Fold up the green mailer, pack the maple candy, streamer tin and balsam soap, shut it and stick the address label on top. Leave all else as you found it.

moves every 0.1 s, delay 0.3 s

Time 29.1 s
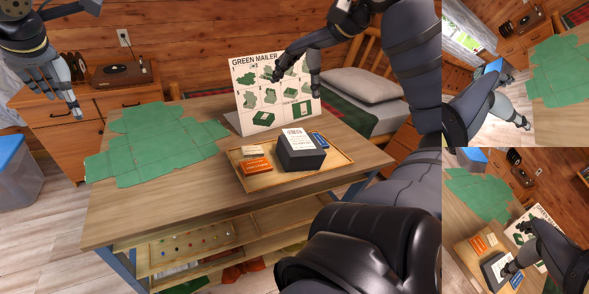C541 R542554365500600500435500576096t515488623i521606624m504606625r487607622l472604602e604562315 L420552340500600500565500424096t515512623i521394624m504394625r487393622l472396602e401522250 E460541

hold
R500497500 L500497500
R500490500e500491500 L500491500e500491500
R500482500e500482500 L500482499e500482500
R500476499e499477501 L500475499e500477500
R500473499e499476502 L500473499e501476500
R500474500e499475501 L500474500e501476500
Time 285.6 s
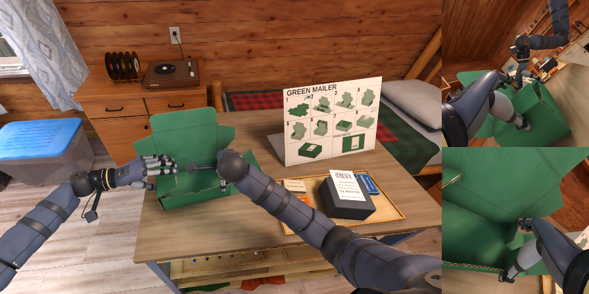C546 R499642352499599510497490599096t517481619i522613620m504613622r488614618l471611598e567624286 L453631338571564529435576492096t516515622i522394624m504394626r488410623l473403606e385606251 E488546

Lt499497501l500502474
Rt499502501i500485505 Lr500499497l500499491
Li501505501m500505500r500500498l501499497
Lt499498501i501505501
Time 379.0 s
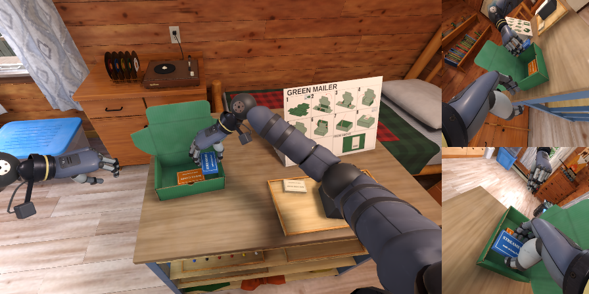C546 R483628355496600499402496481047t515511624i521573625m504573625r488573621l472590609e569598312 L414621333509594532416525452030t515476624i524431625m507431625r490460566l478461559e362570234 E488546

R491543502
R499536500
R501526500
R501521499
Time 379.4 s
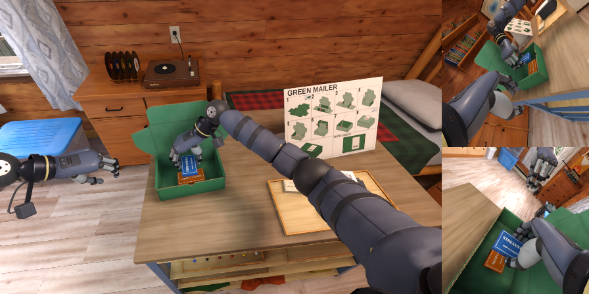C546 R468638357496600499403496478047t515511624i521573625m504573625r488573621l472590609e552597315 L414621333509594532416525452030t515476624i524431625m507431625r490460566l478461559e362570234 E488546

R500515500
R500507500
hold
hold
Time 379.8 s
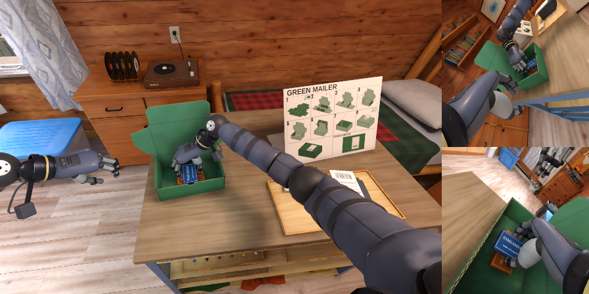C546 R467649357496600499403495478047t515511624i521573625m504573625r488573621l472590609e550601312 L414621333509594532416525452030t515476624i524431625m507431625r490460566l478461559e362570234 E488546

hold
hold
Rt499510499i499495499m500497499r500499500
Rt501500500i500499500m500499500r500499500
Rt500499500i500502500m500502500r500502500l500501499
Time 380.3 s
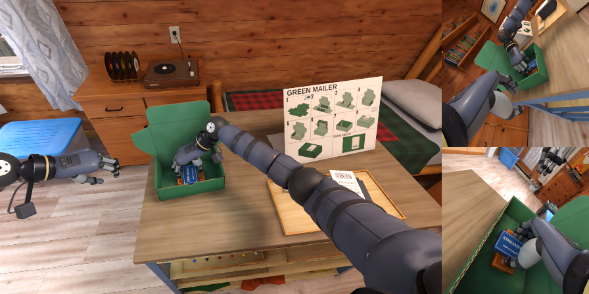C546 R467650357495600499403495478047t515511624i521573625m504573625r488573621l472590609e549602312 L414621333509594532416525452030t515476624i524431625m507431625r490460566l478461559e362570234 E488546

Rt500498500i500503500m500503500r500503500l500503499
Rt500497500i500504500m500504500r500505500l500505498
Rt500493500i500511500m500511500r500511500l500507497
Rt500496500r500510500
Rt500501500l500502499
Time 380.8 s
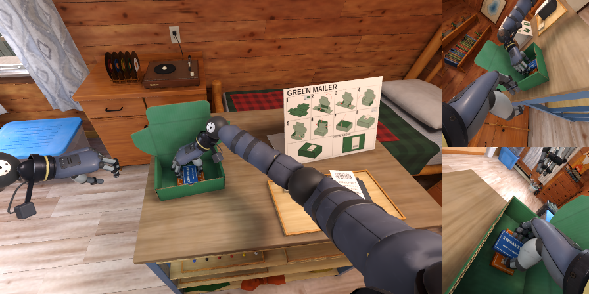C546 R467650357495600499403495478052t515509624i521576625m504576625r488576621l472591609e549602312 L414621333509594532416525452030t515476624i524431625m507431625r490460566l478461559e362570234 E488546

Rl499500500
Rr500501500l499499501
R500492500l499498501
R500478500l500498501
R500475500l500497501
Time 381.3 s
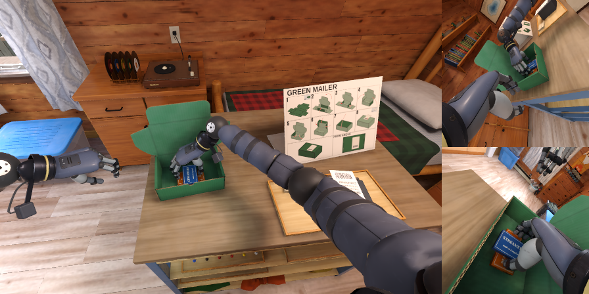C546 R467650357495600499403495478065t515505624i521586625m504586625r488586621l473593608e549602312 L414621333509594532416525452030t515476624i524431625m507431625r490460566l478461559e362570234 E488546

R501486499
hold
R500500500
hold
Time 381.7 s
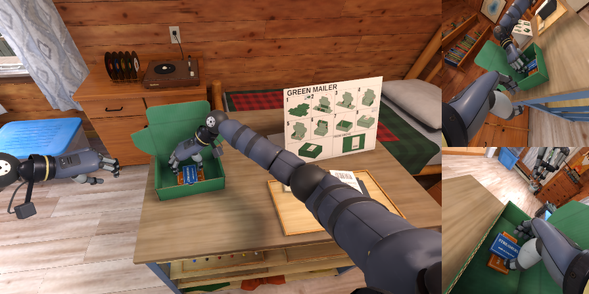C546 R467644357495600500403496478064t516507624i521586625m504586625r488587621l472590609e551600313 L414621333509594532416525452030t515476624i524431625m507431625r490460566l478461559e362570234 E488546

R500489500t499492500i500508500m500509500r500509500l500508497
R502469500t500486500i500517500m500517500r500517500l500513494
R513461499500502500500t500484499i500514500m500517500r500514500l500512494
R531470497500503500500r500508500
